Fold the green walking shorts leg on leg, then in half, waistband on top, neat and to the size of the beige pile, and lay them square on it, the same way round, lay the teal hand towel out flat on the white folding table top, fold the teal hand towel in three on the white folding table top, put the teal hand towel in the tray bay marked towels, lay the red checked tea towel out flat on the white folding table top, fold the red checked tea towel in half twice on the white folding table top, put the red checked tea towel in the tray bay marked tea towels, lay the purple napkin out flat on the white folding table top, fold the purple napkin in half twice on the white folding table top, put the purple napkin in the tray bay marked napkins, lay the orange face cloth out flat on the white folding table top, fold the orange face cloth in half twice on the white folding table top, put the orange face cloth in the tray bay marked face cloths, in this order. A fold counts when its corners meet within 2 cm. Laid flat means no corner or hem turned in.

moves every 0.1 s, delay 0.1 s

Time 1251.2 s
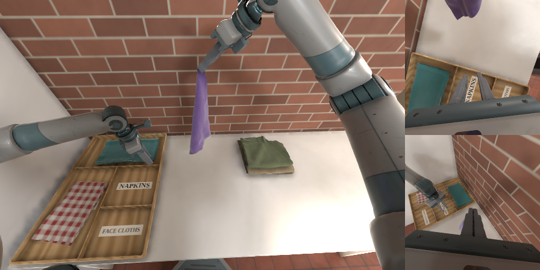C546 R496551379444574537558503582002e598551330 L435646349516598507546499411030e354572298 E502545

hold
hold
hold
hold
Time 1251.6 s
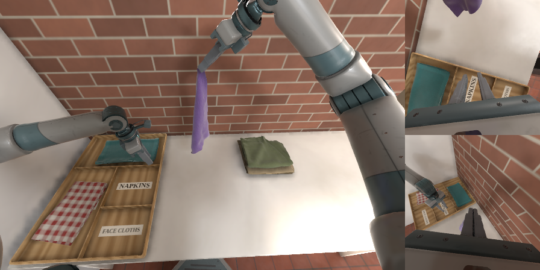C546 R496551379444574537558503582002e598551330 L435646349516598507546499411030e354572298 E502545

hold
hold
R508500500500501500500
R516501502500502499500
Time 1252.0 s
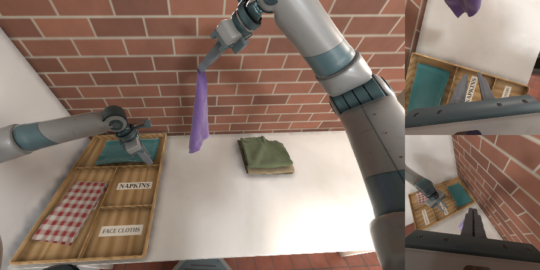C546 R497551379444574537558503582002e598551330 L435646349516598507546499411030e354572298 E502545

R525502505500503499500
R531504506500503498500
R535506507500504498500
R537507508500504498500
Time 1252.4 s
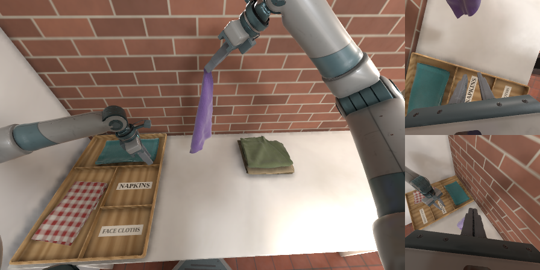C546 R505552381446575538561503580002e603552328 L435646349516598507546499411030e354572298 E502545

R538509508500504498500
R537511508500504498500
R536511509500504497500
R536511510500505497500
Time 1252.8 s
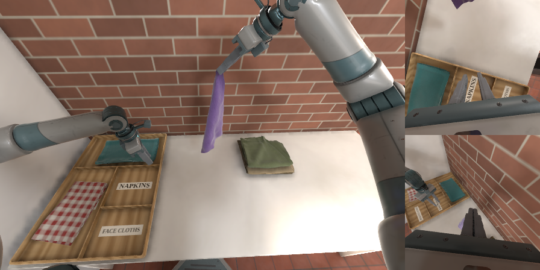C546 R516556384450576541564501577002e610554324 L435646349516598507546499411030e354572298 E502545

R535511510500505497500
R535512509500505498500
R534513508500504498500
R535514507500504498500
